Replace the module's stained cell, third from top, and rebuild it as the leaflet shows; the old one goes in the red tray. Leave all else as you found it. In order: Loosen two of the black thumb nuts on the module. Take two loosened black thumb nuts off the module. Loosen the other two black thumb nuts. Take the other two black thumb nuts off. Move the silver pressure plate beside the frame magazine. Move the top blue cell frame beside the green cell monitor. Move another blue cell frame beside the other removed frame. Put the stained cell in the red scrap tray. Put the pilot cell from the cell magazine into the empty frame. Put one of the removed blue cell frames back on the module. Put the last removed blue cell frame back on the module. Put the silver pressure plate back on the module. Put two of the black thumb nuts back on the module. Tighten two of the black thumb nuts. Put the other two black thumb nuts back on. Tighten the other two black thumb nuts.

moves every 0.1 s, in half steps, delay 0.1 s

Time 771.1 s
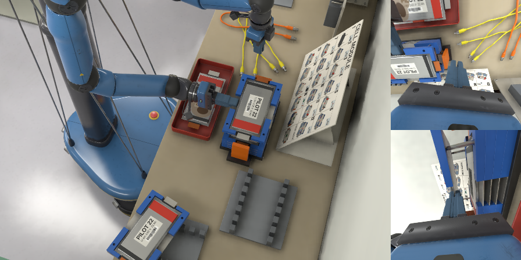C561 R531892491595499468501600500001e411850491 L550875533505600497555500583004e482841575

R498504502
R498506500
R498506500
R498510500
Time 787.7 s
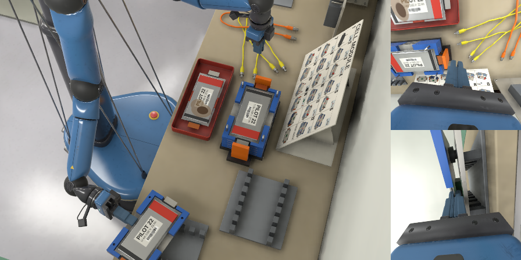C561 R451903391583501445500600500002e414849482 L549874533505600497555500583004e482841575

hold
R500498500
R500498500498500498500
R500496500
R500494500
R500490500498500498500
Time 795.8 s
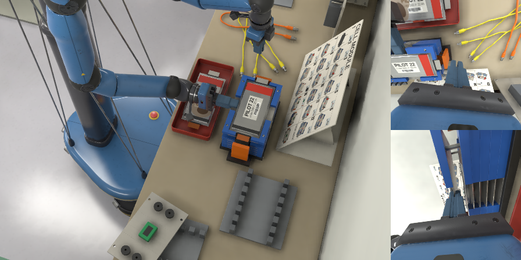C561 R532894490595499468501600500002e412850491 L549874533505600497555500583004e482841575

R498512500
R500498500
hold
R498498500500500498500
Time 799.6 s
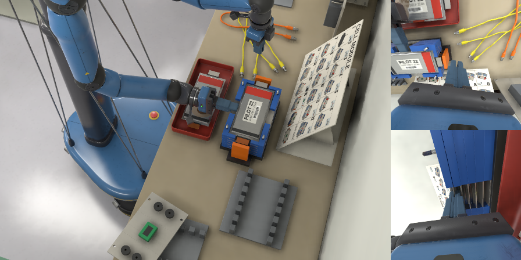C561 R532899490595500468501600501002e415850492 L549874533505600497555500583004e482841575

hold
R498496502
R498496502498500498500
hold
R500496502500500498500
hold
R500498502500500502514
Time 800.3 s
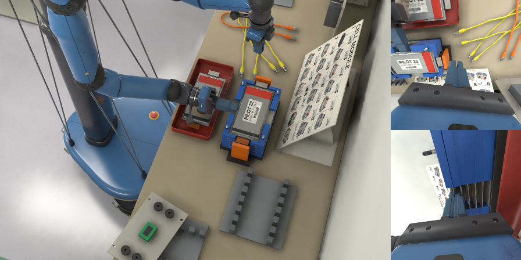C561 R532899490595500468500600500002e415850492 L549874533505600497555500583004e482841575

R498498502500500502506
hold
hold
hold
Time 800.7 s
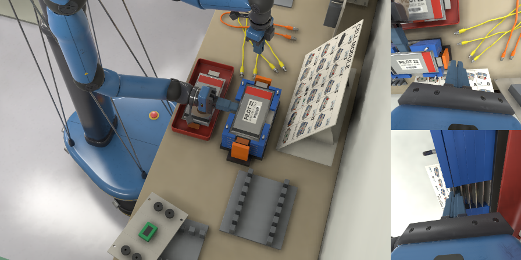C561 R532899491595501468499600500006e415850492 L549874533505600497555500583004e482841575

hold
hold
R496500500
R492500501
R482502504
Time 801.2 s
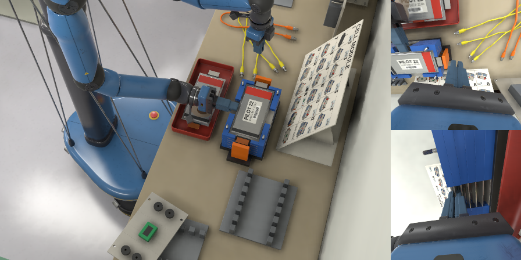C561 R531899491595501468499600500005e414850492 L549874533505600497555500583004e482841575

R475502509
R469500509
R467498510
R471492509
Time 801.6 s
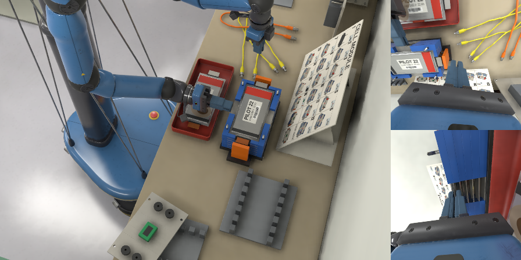C561 R525899493595501468499600500005e410850490 L549874533505600497555500583004e482841575

R477482507500500498513
R485466494500502496500
R493452475497506492500
R496446442492512483500
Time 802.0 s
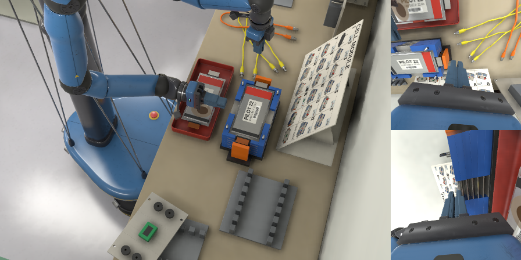C561 R521892491594498466502600499006e404849488 L549874533505600497555500583004e482841575

R495446412487518475500
R487448397485522473500
R480450391485522473500
R472456390483520474500
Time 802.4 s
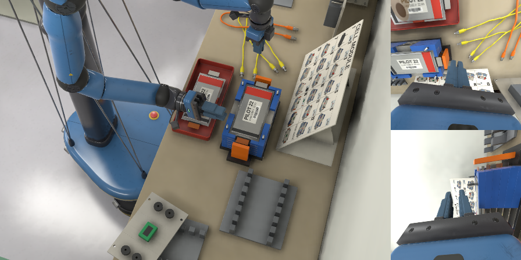C561 R519880469586477454520597487018e403849491 L549874533505600497555500583004e482841575

R462462391484518478500
R454470392484516482500
R450478393482514486500
R445484397483512490500
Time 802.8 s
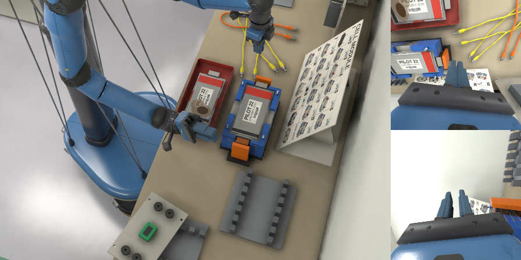C561 R509873446575459449531591472018e405849496 L549874533505600497555500583004e482841575

R439492404483510494500
R436502410486506500500
R433508419490502503500
R428516425495500507500
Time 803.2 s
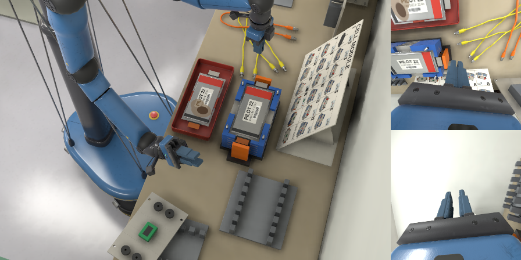C561 R495873426573452451531587461018e411849499 L549874533505600497555500583004e482841575

R422526430499500508500
R416534435505500512500
R413540439510500515500
R410546445514500517500
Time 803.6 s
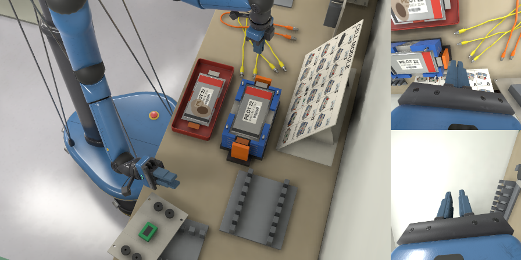C561 R477880411578460451523590463018e415850497 L549874533505600497555500583004e482841575

R406548450518500518500
R405552454524500520500
R403556460528500519500
R404558468532500517500
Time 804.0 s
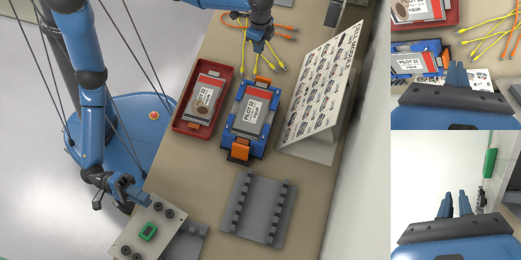C561 R456892402582481447510597479018e416850492 L549874533505600497555500583004e482841575

R413558477534498516500
R438556483528498513500
R466550486517500508500
R491538489508500503500
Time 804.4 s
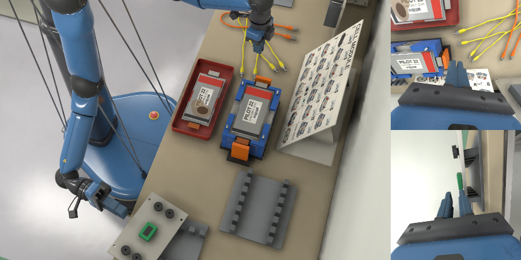C561 R441904398584499445501600499018e413849483 L549874533505600497555500583004e482841575

R503528494
R506516497
R504506498
hold
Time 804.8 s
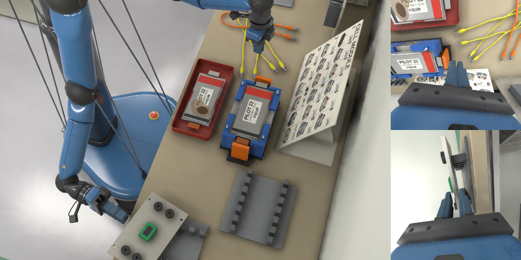C561 R442909397584500445501600500018e411849478 L549874533505600497555500583004e482841575

hold
hold
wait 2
R500502500
hold
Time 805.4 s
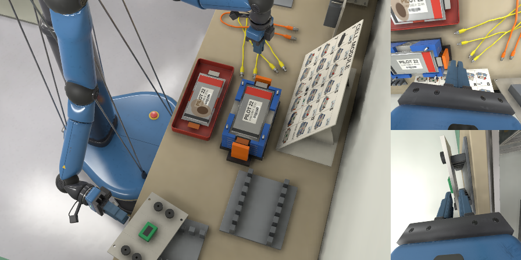C561 R442909397584500445501600500018e411849478 L549874533505600497555500583004e482841575

R500500500
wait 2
R502498498
R506498497
R512496495
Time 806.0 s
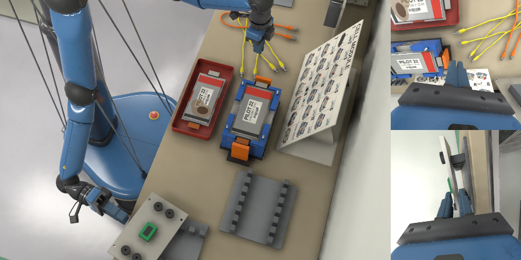C561 R443909396584500445501600500018e411849478 L549874533505600497555500583004e482841575

R513494493
R515496490
R517498490500500502500
R517498488
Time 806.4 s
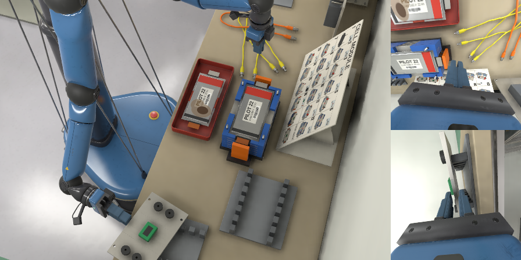C561 R446908394584500445500600500018e412849478 L549874533505600497555500583004e482841575

R517500490
R513500493
R509500493
R506500495
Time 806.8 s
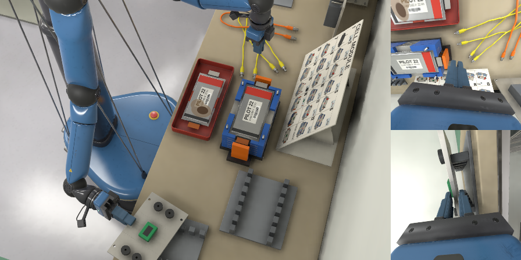C561 R449908392584501445500600500018e413848476 L549874533505600497555500583004e482841575

R502498498
hold
R500500500
hold
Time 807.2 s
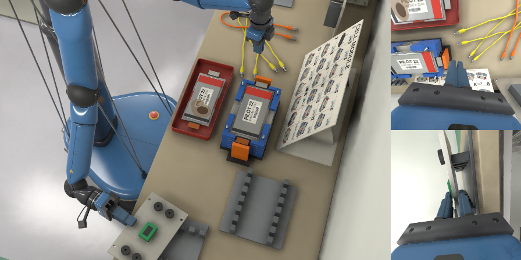C561 R450908392584501445500600500018e413848476 L549874533505600497555500583004e482841575

R500500500500500500482
hold
hold
hold
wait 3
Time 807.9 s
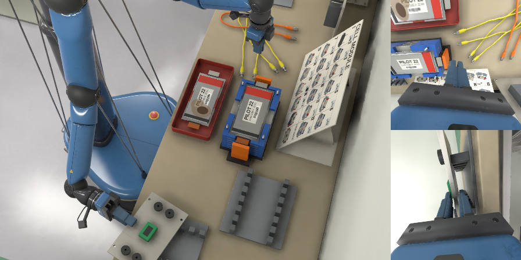C561 R450908392584500445500600500008e413848476 L549874533505600497555500583004e482841575

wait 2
R500498500500500500500
hold
R500496500500500498500
R500494500
R500492500
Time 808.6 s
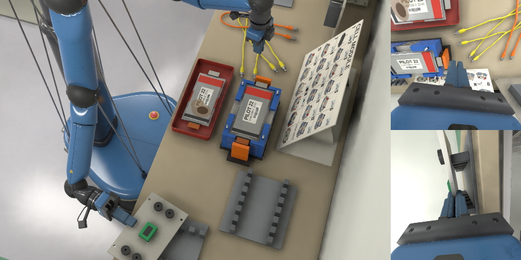C561 R450908392584500445500600500008e413848476 L549874533505600497555500583004e482841575

R500486500
R500480500498500496500
R500478502
R498482502
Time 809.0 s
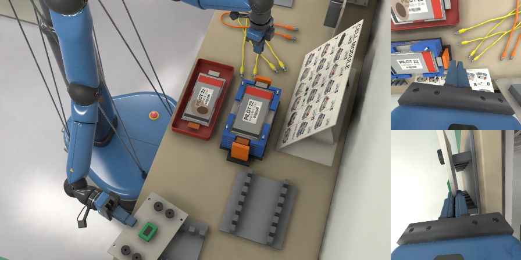C561 R450906392584501445499600501008e414849480 L549874533505600497555500583004e482841575

R498484500
hold
R500494502495500494500
hold
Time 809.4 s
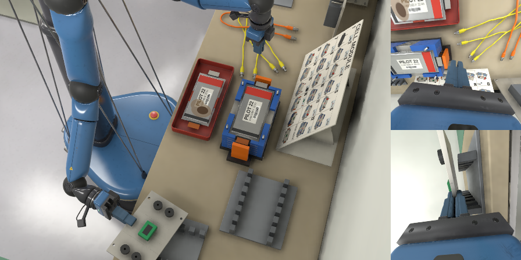C561 R450905392584500445500600500008e414849480 L549874533505600497555500583004e482841575

hold
hold
hold
R498492502497500494500
R498490504
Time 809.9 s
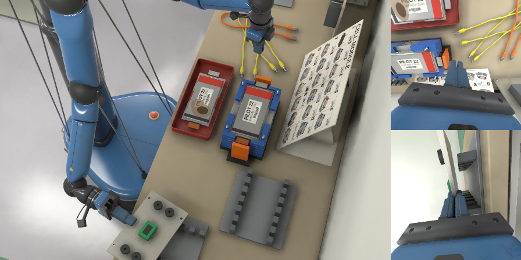C561 R450905392584499445501600500008e414849479 L549874533505600497555500583004e482841575

hold
hold
hold
R506482499
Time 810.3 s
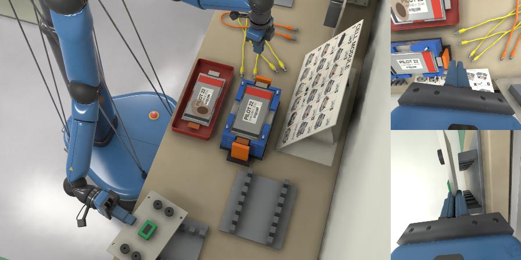C561 R450904392584499445501600500008e414849480 L549874533505600497555500583004e482841575

R514470498
R528452497498498496500
R538436494498496496500
R548430493496494496500
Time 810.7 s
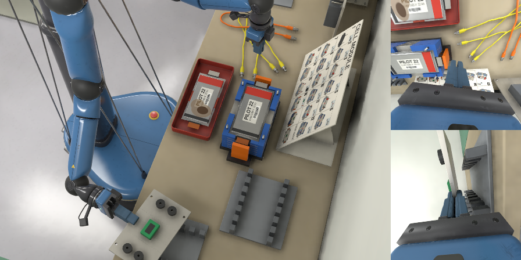C561 R454897391584499446501600500008e416850487 L549874533505600497555500583004e482841575

R558430494496494496500
R570440494498492496500
R582454499497490494500
R593470506497490494500
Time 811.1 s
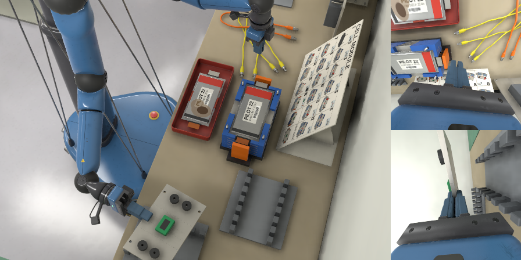C561 R469885389587499450501600500008e417850490 L549874533505600497555500583004e482841575

R598484516498490496500
R598490532498490496500
R594492546498490496500
R587494559498490496500
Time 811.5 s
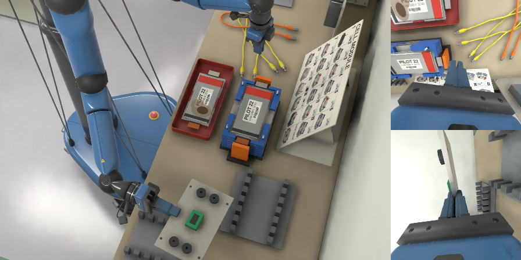C561 R490882393590499456501600500008e417850490 L550874533505600497555500583004e482841575

R578494570498488496500
R569494581498488496500
R562494588498490496500
R554494593498490496500
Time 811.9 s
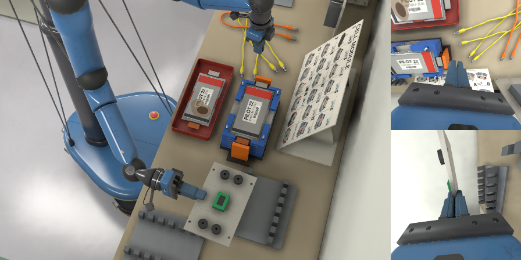C561 R507882409593498462502600500008e415850495 L550874533505600497555500583004e482841575

R549494597498490496500
R541494600498492496500
R535494601498494496500
R531494597
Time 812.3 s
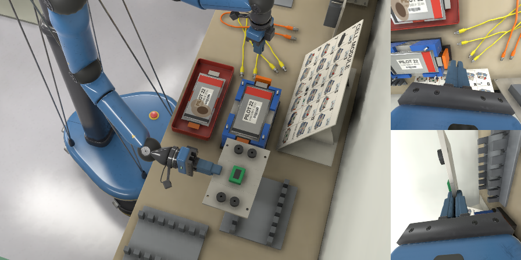C561 R518882430594498467501600499008e408849499 L550875533505600497555500583004e482841575

R526494594
R521494584
R516494575
R515492567
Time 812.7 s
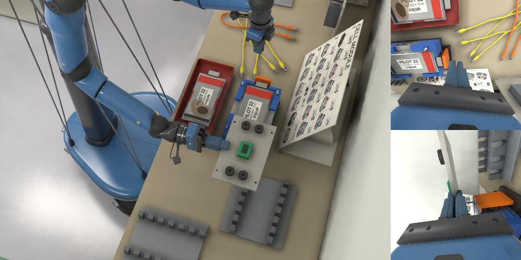C561 R524882449595499468501600499008e402848499 L549874533505600497555500583004e482841575

R515494567
R513494569
R511494569
R514494577
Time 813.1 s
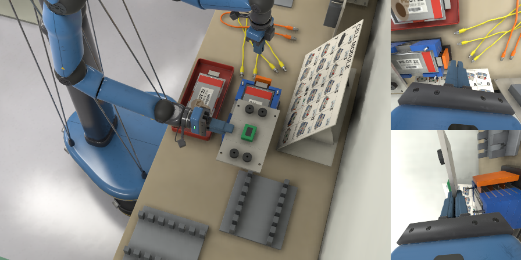C561 R527882464595499468501600499008e400848495 L550874533505600497555500583004e482841575

R518494591
R516498595
R515502585
R511506563
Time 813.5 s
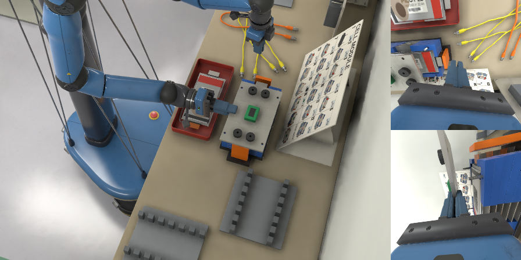C561 R530883483595499467501600499008e404849490 L549874533505600497555500583004e482841575

R506508540
R502508518
R501506506
R500504502
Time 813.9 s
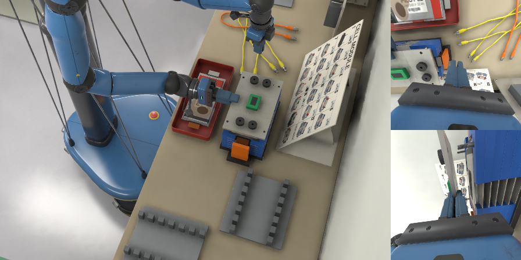C561 R532886490595499468501600499008e408849490 L550875533505600497555500583004e482841575

R498500502500500496500
R498498500
hold
hold
